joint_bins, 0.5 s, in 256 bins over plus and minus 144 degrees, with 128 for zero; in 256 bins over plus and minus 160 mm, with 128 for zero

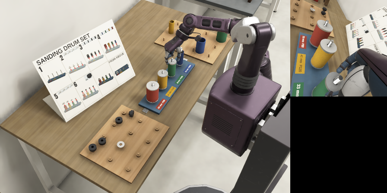R joints 68 64 -75 82 117 -64 -55, 488 -269 106, -11 8 -99, 42 91 3, 27, tips 12 13 105, 13 66 105, 5 37 57, -8 35 51, -18 34 46. Torso joints 730. Base. Camera -157 657 1107, 44 -50 -74, -75 -66 0

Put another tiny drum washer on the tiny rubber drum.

129 128 128 129 128 127 129 101 128 127 128 128 128 128 128 128 132 128 128 131 129 127 130 128 128 128 128
